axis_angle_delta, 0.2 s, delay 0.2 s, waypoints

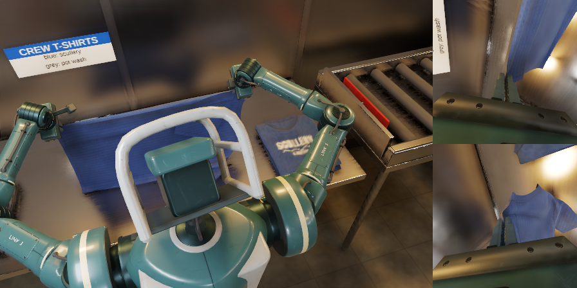R 630 -303 1175, 62 -1 -79, -79 2 -62, 4. L 650 327 1168, 60 -2 -80, -80 3 -60, 4. Base. Camera -301 43 1925, 66 -19 -72, -31 -95 -4

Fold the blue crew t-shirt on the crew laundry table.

right position: 3.2 0.0 -2.0; rotation: -0.10 0.95 -0.29 1.1; gripper: 0.6
left position: 3.2 0.0 -3.0; rotation: 0.43 -0.84 0.33 0.3; gripper: 0.0
base: -0.1 0.0 0.0
